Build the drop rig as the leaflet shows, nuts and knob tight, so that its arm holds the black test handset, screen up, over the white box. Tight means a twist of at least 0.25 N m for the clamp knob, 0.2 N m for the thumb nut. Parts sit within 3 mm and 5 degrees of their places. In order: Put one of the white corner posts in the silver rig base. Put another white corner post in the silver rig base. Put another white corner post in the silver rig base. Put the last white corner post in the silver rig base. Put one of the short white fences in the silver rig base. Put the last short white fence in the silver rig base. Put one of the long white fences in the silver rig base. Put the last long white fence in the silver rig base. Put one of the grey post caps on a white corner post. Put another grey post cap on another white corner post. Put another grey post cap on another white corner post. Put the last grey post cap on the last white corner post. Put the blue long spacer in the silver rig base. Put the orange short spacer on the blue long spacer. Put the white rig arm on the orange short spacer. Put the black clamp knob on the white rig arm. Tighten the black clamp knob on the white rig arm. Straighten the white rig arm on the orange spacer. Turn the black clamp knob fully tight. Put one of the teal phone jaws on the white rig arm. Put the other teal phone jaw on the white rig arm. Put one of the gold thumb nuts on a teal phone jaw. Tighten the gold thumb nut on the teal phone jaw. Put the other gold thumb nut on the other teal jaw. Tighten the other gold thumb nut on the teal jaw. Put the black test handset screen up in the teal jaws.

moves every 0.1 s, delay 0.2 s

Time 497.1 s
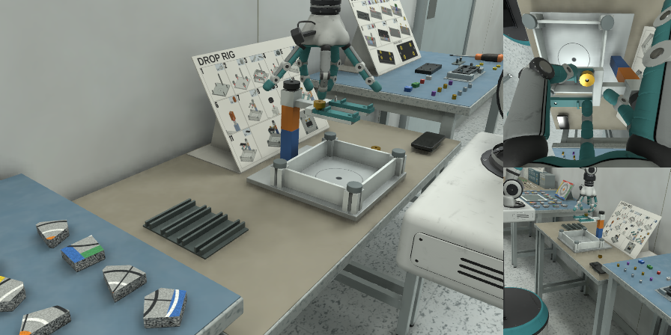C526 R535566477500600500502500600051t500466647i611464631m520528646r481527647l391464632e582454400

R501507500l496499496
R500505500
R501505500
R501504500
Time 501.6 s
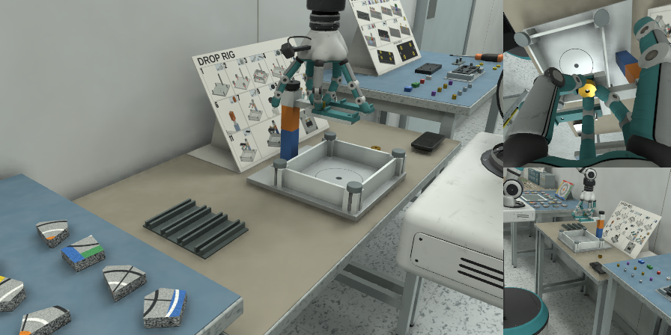C526 R536572477500600500527500596019t500484645i589471645m512513645r491516646l403468642e580455403

R501498500500513501500t501516490m484491491r507484491
R501498500500514500500
R501497500500514500500
R501497500500512500500
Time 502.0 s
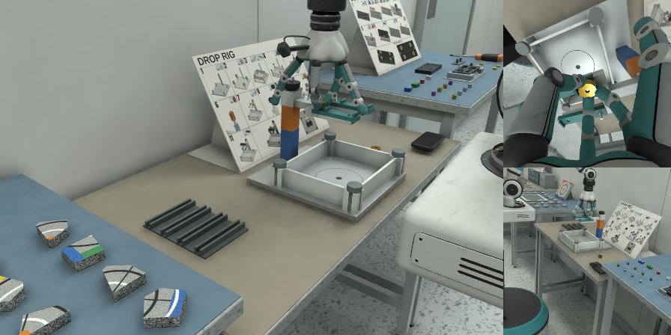C526 R536572477500600500541500591019t500484645i589471645m512513646r491516646l403468642e580455403

R501498499500509500500
R501498499500505500500t501516490m483491490r505483490
hold
hold
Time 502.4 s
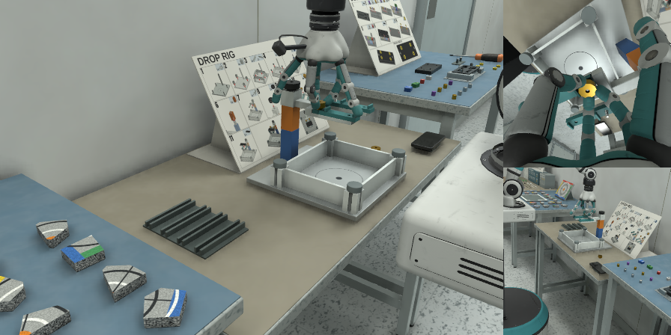C526 R536572477500600500554500584020t500484645i589471645m513513646r492516646l403468642e580455403

Rt501516490m482492489r505482490
hold
R501497499
Rt501516490m481492490r504482490
Rt501516490
Rt501516490
Rt502516490
Rt501513492m486492491r506487492l498499499
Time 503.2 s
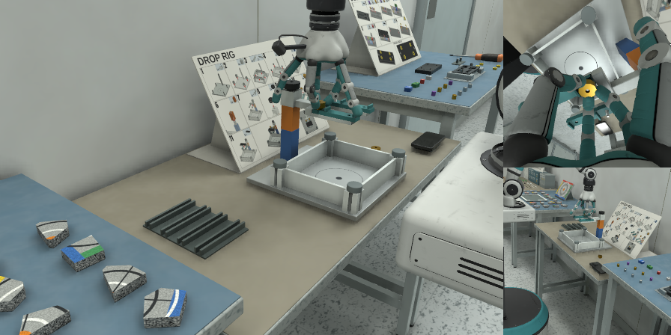C526 R536572477500600500554500584020t500484645i589471645m512514646r491516646l403468642e580455402

Rt500505497m494497497r501494497l499500500
Rt500499500m500501500r499500500
R501497499r499500500l501500501
Rt500499500m500501500r499500500
R501499499500501500500t500499500
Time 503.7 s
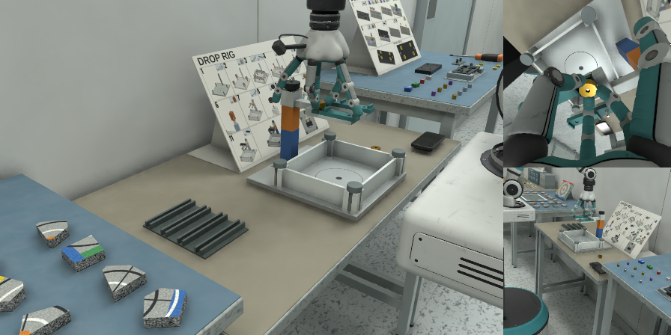C526 R536572476500600500554500584023t500482645i589471645m514515646r490518646l403469642e580455402

Rt500497500i503499499m500502499r498502499l497499498
Rt500493500i509497496m502506499r495505499l494498496
Rt500491501i516495491m503509500r493506500l492498494
Ri515495490
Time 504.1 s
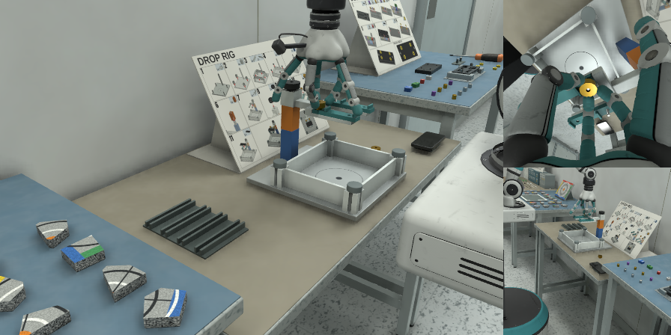C526 R536572476500600500555500584026t500480645i590470644m515516646r489519646l402468641e580455402

Rt500496501i513496491m501504501r497502501l490497492
R501499500i509497492l490497491
R501499500500499500500i506498495m500499500
R501499499500493500500t500499500m500499500l493498494
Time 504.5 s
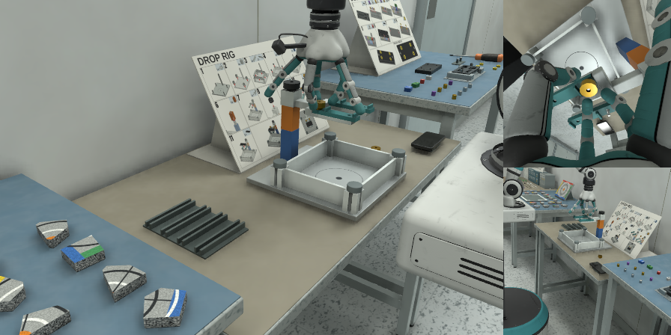C526 R536572476500600500555500584042t500472646i608465633m517524646r483524646l395466636e580455402

R501500499500486500500i504499496l495498495
R501500499500476500500
R501499500500469500500l496499496
R501499500500472500500l498499498
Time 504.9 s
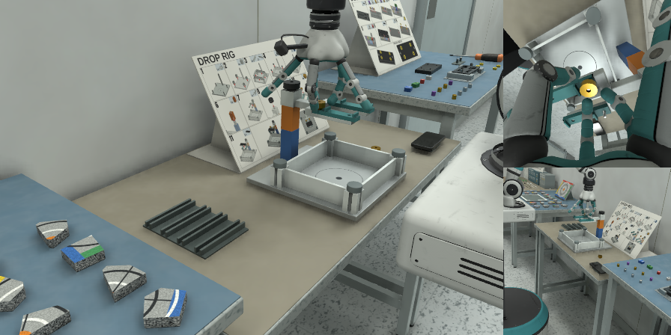C526 R536572476500600500542500591042t500471646i610464631m517523647r483524647l390464632e580455402

R502499500500479500500
R502499500500488500500l497499497
R501499500
hold
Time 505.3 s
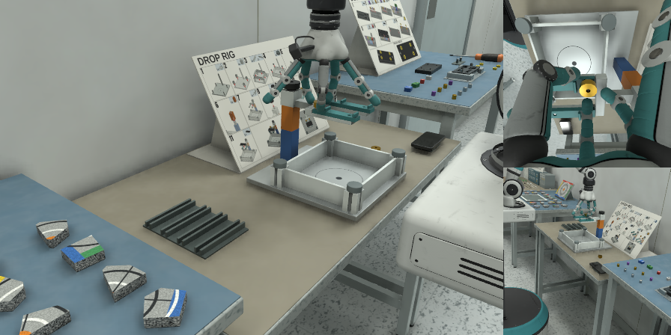C526 R536572476500600500505500600042t500471646i610464631m517523647r483524647l390464632e580455402

Rl496499496
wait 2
R501500500
hold
R501500500
hold
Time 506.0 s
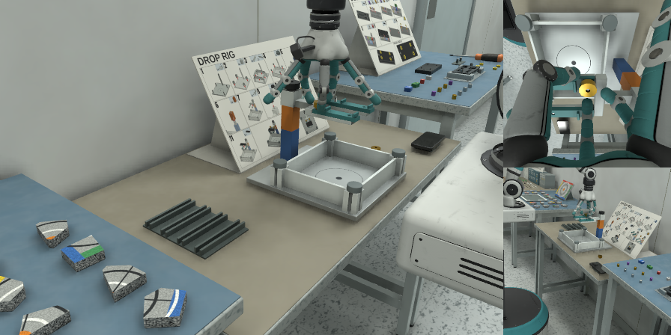C526 R536572476500600500504500600042t500471646i610464631m517523647r483524647l389464631e580455402

hold
Rt500501500i502499498m499499500r501499500l498499498
Rt500504500m497496500r503496500
Rt500507500m495494500r505493500
Rt500510500m494492500r506491500
Rt500511500m493491500r507490500
Rt500502499m498498499r501498499
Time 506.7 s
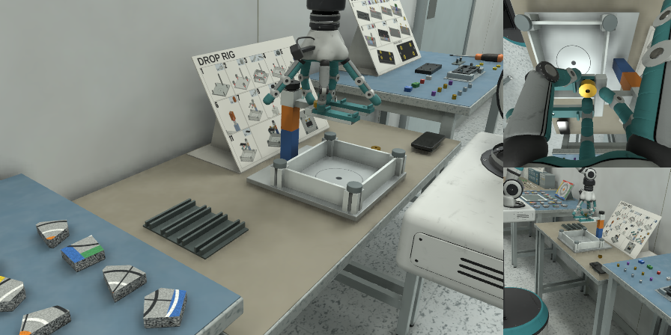C526 R536572477500600500504500600035t500475646i610464631m515520647r485521647l389464631e580455402

Rt500505496i501500500m496495496r504494495l500500499
Rt500513491i498501502m492489491r508489491l503501502
Rt500513492i494502505l506502505
R501498499500503501500t500511494i494502505m493490494l506502505
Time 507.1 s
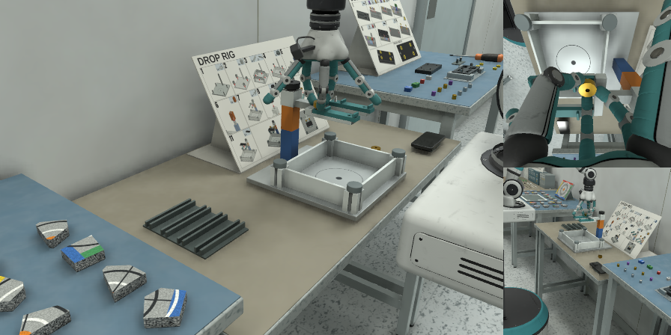C526 R536572477500600500504500600023t500481646i611464631m512516647r488516647l389464631e580455402

R500498499500508501500t500509495i494502505m494491495r508490494l504501503
R500498499500513500500t500511493i494502505m493490493r509489492
R501498499500516500500t500510494i494502504m493491494r508489493l501501501
R501497499500518500500t500512493i496502503m491490493r508487492
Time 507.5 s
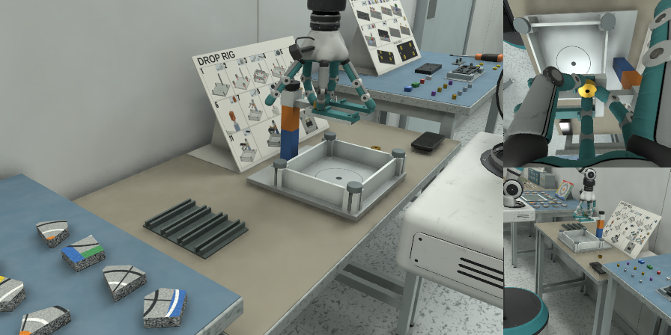C526 R536572477500600500510500600021t500483644i605466636m511515646r489516646l398467639e580455403

R501497499500518500500t500513492m488490491r508486491
R501497499500515500500t500511493i496501502m488492492r506488492l500499500
R500497499500511500500t500513492i497501502m486491491r506486491l501500500
R500497499500506500500t500514492i497501502m485491490r506485491
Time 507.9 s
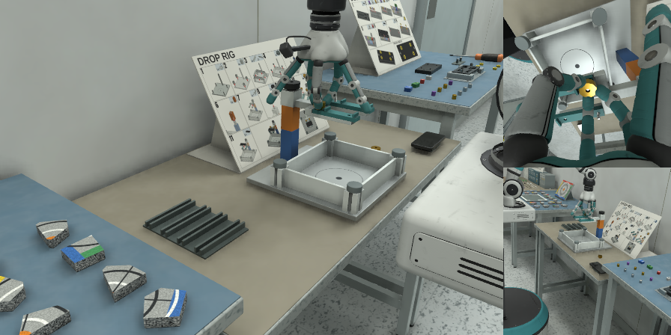C526 R536572477500600500537500593019t500484644i600468640m514513645r491516645l400468640e580455402

Ri497501502m484491490
Ri498501501r506484491l503501502
Ri499500500l505502503
hold
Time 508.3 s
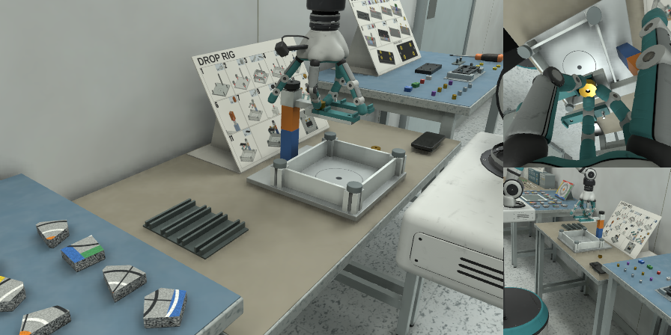C526 R536572477500600500544500590019t500484644i596469642m514513645r491516645l401468640e580455402

Ri498501501m483492490
Rt501513492i497501502l502501501
hold
Rt501513492m482492490r505483491l503501501
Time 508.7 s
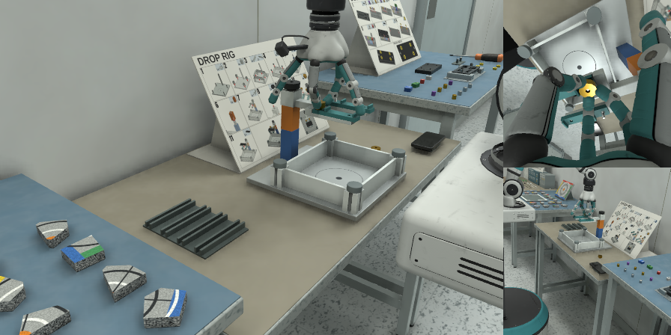C526 R536572477500600500543500590019t500484644i594469643m513513645r491516645l406470643e580455402

hold
Rt501513492i500500499l503500501
R501498499500503500500
R501498499500506500500
R501498499500508500500t501513492i498501501m482493490r506483490l501501501
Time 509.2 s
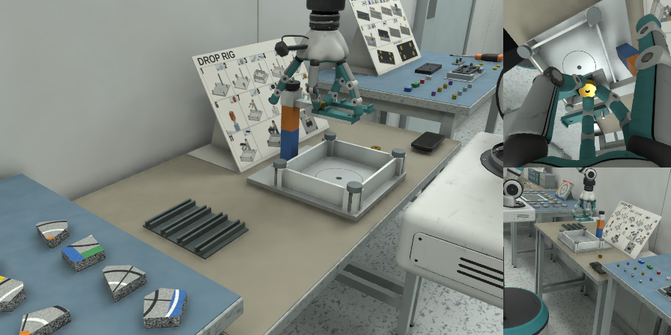C526 R536572477500600500544500590019t500484644i591470644m513513645r491516646l410471645e580455402

R501499499500510500500
R502499499500512501500
R502499500500512501500t501513492m481493489r505482490
R501499500500509500500t501513492
